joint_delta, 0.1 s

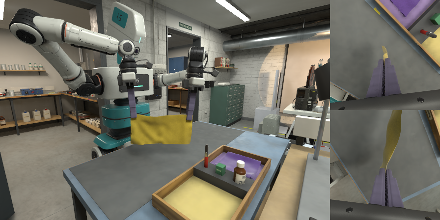R joints 145 41 -123 123 -56 75 12, 354 -165 214, 7 2 -100, 81 -58 4, 2. L joints 100 11 -82 69 102 -99 -68, 504 14 194, -6 -10 -99, 78 -63 2, 2. Torso joints 367. Base. Camera 892 -532 364, -68 70 -20, 72 70 -1

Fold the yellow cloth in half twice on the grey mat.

R495538487531479468531501 L523480475496497496501501 B500500500
